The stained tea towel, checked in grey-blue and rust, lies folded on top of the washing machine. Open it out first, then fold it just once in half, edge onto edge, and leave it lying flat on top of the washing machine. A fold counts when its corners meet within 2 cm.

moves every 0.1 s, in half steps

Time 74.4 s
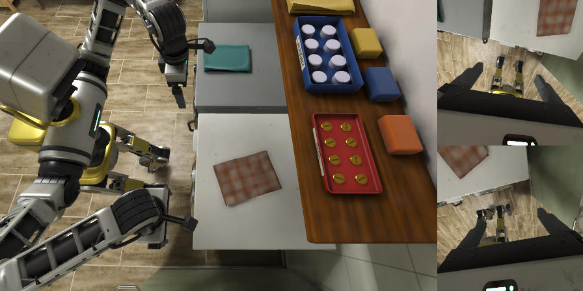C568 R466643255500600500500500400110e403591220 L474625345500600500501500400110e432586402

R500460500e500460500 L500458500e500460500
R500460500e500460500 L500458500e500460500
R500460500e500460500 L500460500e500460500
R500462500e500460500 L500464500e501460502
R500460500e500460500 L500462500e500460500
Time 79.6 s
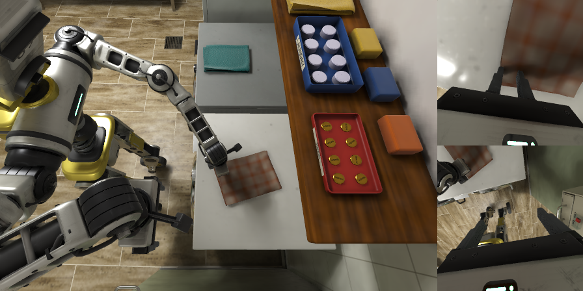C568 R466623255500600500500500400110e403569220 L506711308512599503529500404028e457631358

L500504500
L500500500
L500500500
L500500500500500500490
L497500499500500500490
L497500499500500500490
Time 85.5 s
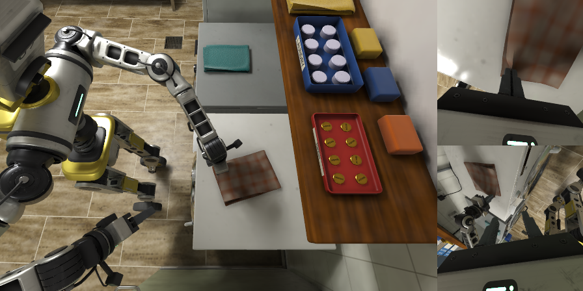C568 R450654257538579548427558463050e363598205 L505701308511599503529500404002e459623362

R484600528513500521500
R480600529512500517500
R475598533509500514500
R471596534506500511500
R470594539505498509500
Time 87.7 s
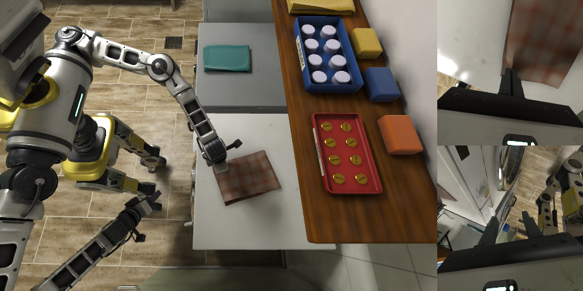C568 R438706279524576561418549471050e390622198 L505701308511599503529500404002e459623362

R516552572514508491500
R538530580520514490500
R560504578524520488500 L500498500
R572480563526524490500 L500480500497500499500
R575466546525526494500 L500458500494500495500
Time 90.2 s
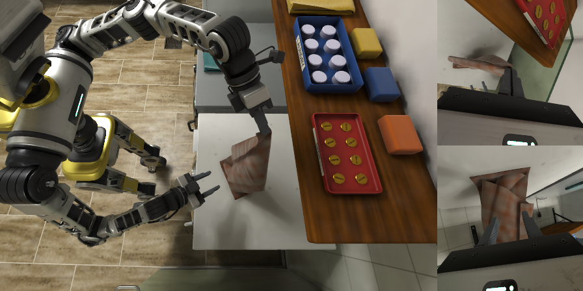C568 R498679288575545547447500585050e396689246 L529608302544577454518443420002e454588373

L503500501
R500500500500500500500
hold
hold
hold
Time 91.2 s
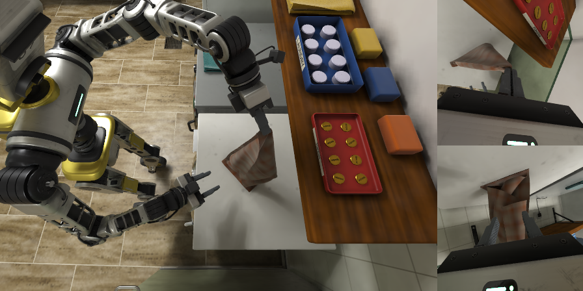C568 R498679288576545547447499585050e395689246 L529608302544577454518442420002e454589373

hold
hold
hold
hold
hold
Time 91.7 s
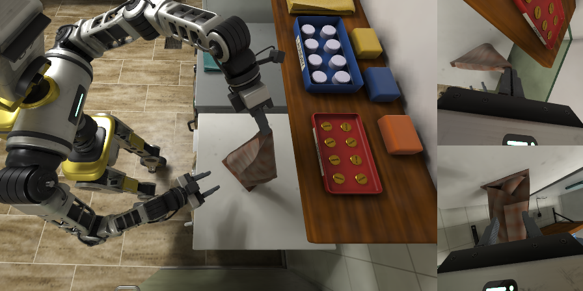C568 R498679288576545547447499585050e395689246 L529608302544577454518442420002e454589373

hold
hold
hold
hold
hold
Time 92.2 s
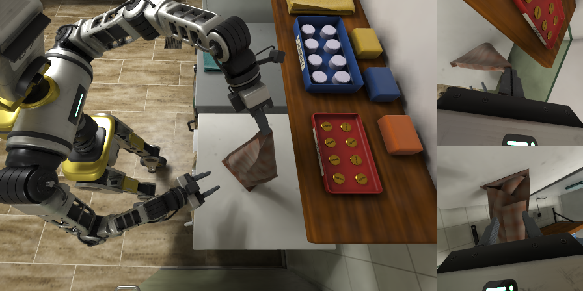C568 R498679288576545547447499585050e395689246 L529608302544577454518442420002e454589373

hold
hold
hold
hold
hold
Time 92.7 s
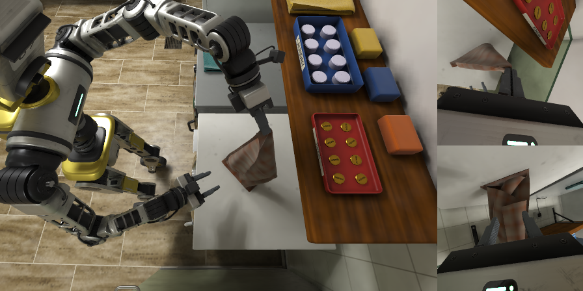C568 R498679288576545547447499585050e395689246 L529608302544577454518442420002e454589373

hold
R496500499500498500500 L492498500501506497500
R489500497500496500500e491502505 L484498501502514493500
R482500497499492498500e485504507 L475498501505524488500
R478502496499488498500e483502499 L467500502506530486500
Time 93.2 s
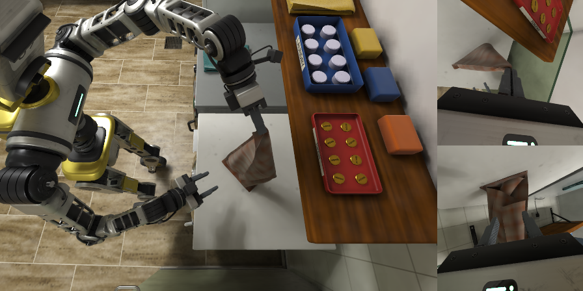C568 R496679287574545550444500583050e393690246 L526608302543576451507443418002e454588378

R475502493499488498500e481496487 L465500501506534486500
R475500493499488498500e481492479 L463498503507534487500
R475500495499488498500e483490478 L465498503507534487500
R475500495497488499500 L465500503506534486500
R475500495499488498500 L465500501506532486500
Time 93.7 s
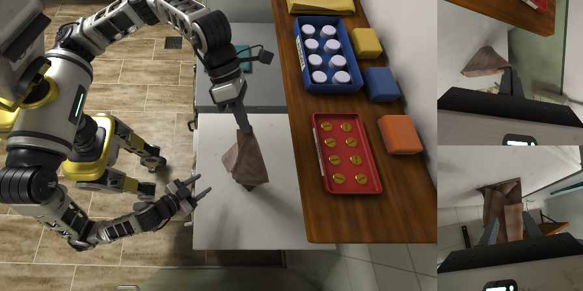C568 R489679286569544557435502576050e388688241 L517608302537574443473450418002e455589388

R475500493500486500500 L463500503506532486500
R475500493499486498500 L463498503506534486500
R475502495499488498500 L465500503506534486500
R475500495499488498500 L465500501506532486500
R475500495500488500500 L465500503506532486500
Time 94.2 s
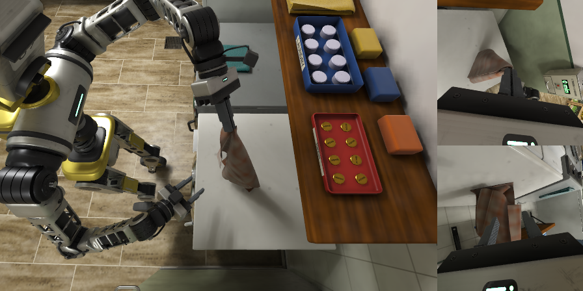C568 R482679284562543565427503568050e383685236 L507608303529572437443460428002e455591395

R479498494499490498500 L469498501505530488500
R482500497499492498500 L475500501503524491500
R487500498499492498500 L480500502504518492500
R489500497500494500500 L484500501503514495500
L492500500501508497500
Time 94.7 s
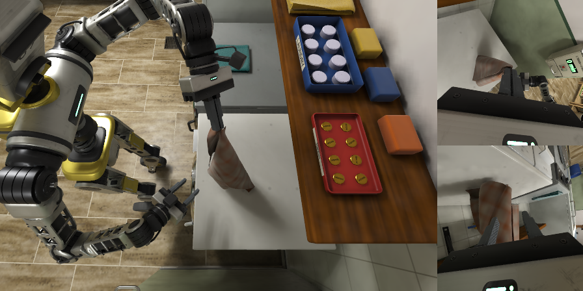C568 R477679283557543570422504562050e381684233 L500607303521573435426468441002e455593398

L498500501
hold
hold
hold
hold
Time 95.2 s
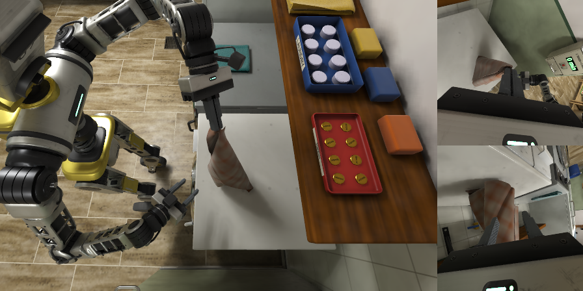C568 R477679283557543570422504562050e380684233 L500607303521573435425469441002e455593398

hold
hold
hold
hold
hold
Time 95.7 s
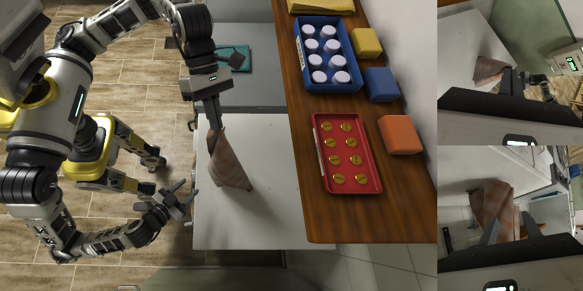C568 R477679283557543570422504562050e380684233 L500607303521573435425469441002e455593398

hold
hold
hold
hold
hold
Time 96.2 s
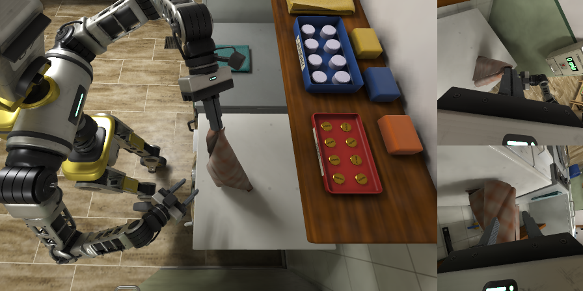C568 R477679283557543570422504562050e380684233 L500607303521573435425469441002e455593398

hold
hold
hold
hold
hold
R500518519502498499500
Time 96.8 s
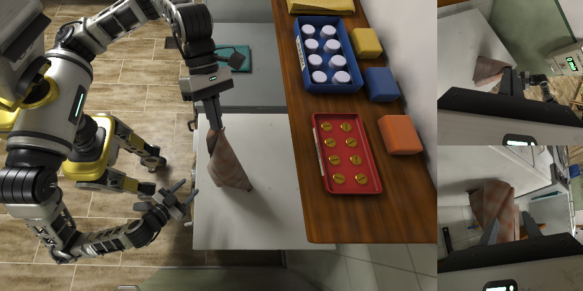C568 R477679283557543570422504562050e380684233 L500607303521573435425469441002e455593398

R500536540506498498500
R502544552508498498500
R502544554508496498500
R503542556508496498500
R506538559508498498500
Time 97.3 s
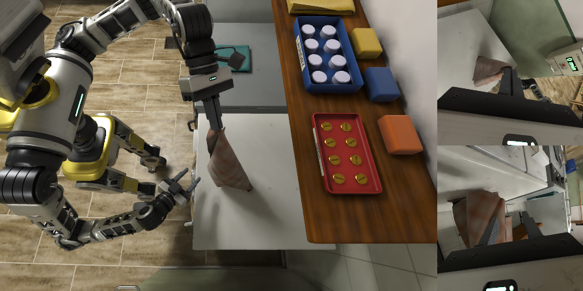C568 R478691298556537574420501560050e378688243 L500607303521573435425469441002e455593398

R508532560508498498500
R513528561508498498500
R521524560506498498500
R533520557
R547514542502498499500
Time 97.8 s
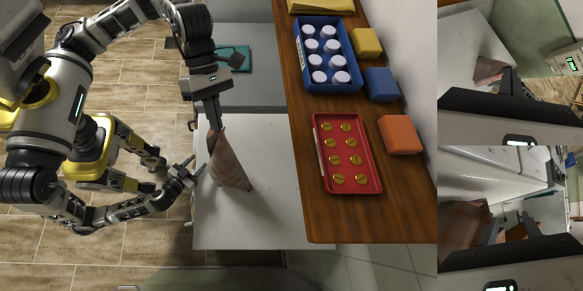C568 R484697314555532577419499558050e383692254 L500607303521573435425469441002e455593398

R558508524
R554502504
R543500491
R530500482
R521500481
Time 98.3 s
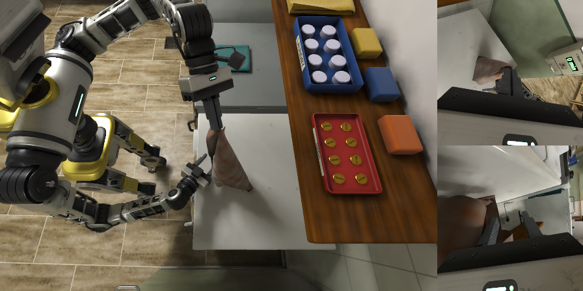C568 R496698313554531578418499558050e395693256 L500607303521573435425469441002e455593398

R511500488
hold
hold
R499500498
hold
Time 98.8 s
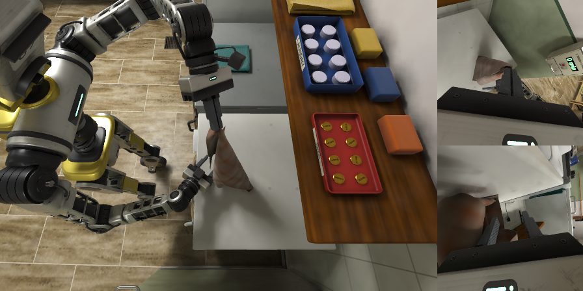C568 R496698312555532578418499558050e397692256 L500607303521573435425469441002e455593398

hold
hold
hold
hold
hold
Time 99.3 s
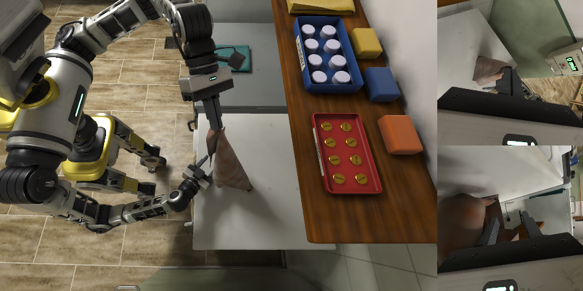C568 R496698312555532578418499558050e397692255 L500607303521573435425469441002e455593398

hold
hold
hold
hold
hold
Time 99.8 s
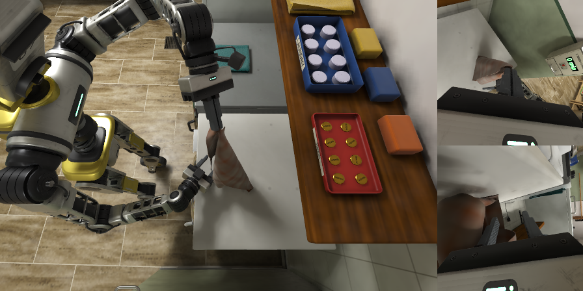C568 R496698312555532578418499558050e397692255 L500607303521573435425469441002e455593398

hold
hold
hold
hold
hold
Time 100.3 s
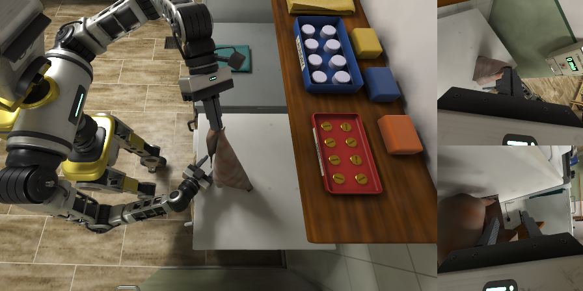C568 R496698312555532578418499558050e397692255 L500607303521573435425469441002e455593398

hold
hold
hold
hold
hold
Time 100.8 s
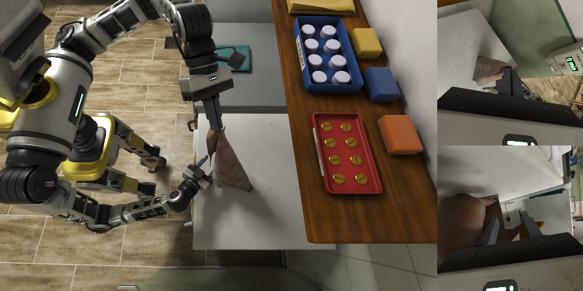C568 R496698312555532578418499558050e397692255 L500607303521573435425469441002e455593398

R498482494
R496464489496500501500
R495454485
R495452483497500503500
R495458485497500503500
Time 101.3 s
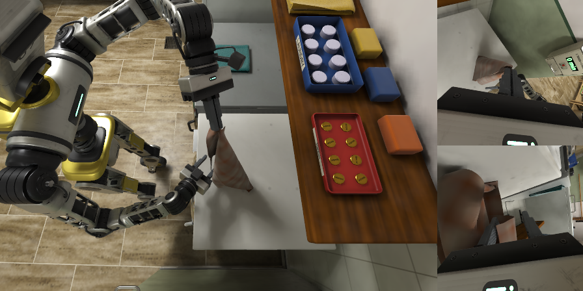C568 R495688309554535577418500558050e398691252 L500607303521573435425469441002e455593398

R496466489497500503500
R498482494
R499494498
hold
R500500500500500500497
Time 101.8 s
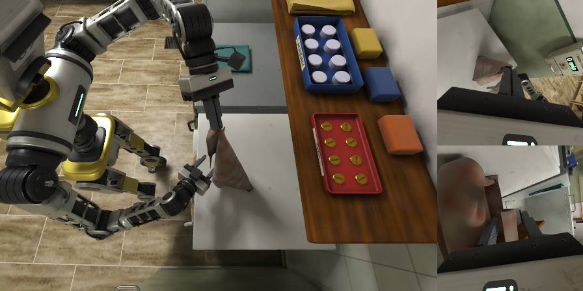C568 R495684308554536576418499558050e400691250 L500607303521573435425469441002e455593398

hold
hold
R500500500500500500497
hold
R500500500500500500497
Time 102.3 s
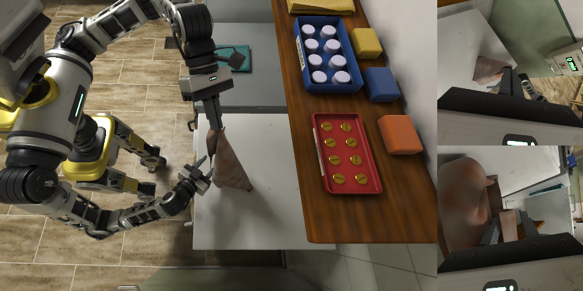C568 R495685308554536576418499558041e400690250 L500607303521573435425469441002e455593398

hold
R500500500500500500497
hold
R500500500500500500497
hold
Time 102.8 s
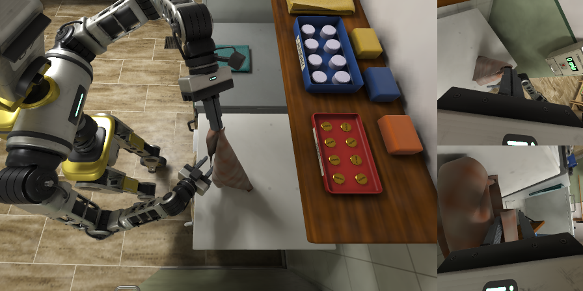C568 R495685308554536576418499558035e400690250 L500607303521573435425469441002e455593398

R500500500500500500497
hold
R500500500500500500497
hold
R500500500500500500497
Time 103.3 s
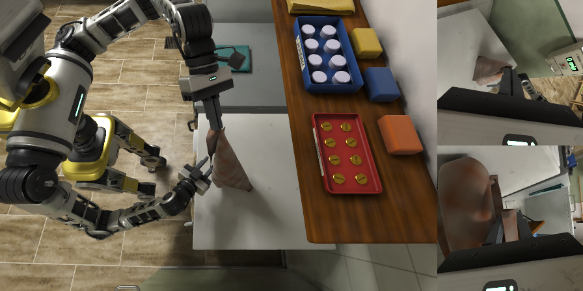C568 R495685308554536576418499558026e400690250 L500607303521573435425469441002e455593398

hold
R500500500500500500497
hold
R500500500500500500497
hold
